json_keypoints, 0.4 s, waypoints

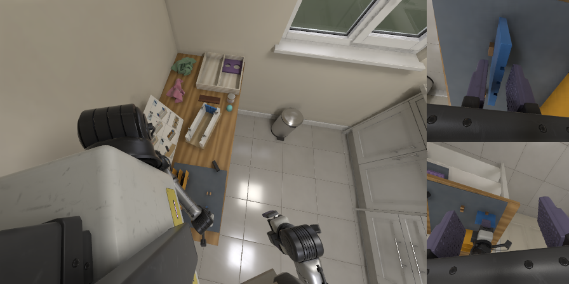R 357 -130 1190, 0 0 -100, 0 -100 0, 94. L 101 -23 937, 0 0 -100, -87 49 0, 26. Base. Head 70 69. Camera 179 52 1807, 12 34 -93, 94 -34 0
{"right": {"points": [356.8, -130.1, 1310.2, 356.8, -73.1, 1190.2, 356.8, -187.1, 1190.2]}, "left": {"points": [100.7, -23.9, 1057.4, 80.5, -11.9, 937.5, 120.9, -34.6, 937.4]}, "base": [0.0, 0.0, 0.000], "head": [1.223, 1.201]}

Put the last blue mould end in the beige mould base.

{"right": {"points": [356.9, -130.1, 1310.3, 356.9, -73.1, 1190.3, 356.9, -187.1, 1190.3]}, "left": {"points": [101.1, -23.0, 1042.8, 81.0, -11.2, 922.8, 121.4, -34.0, 922.7]}, "base": [0.0, -0.1, 0.000]}
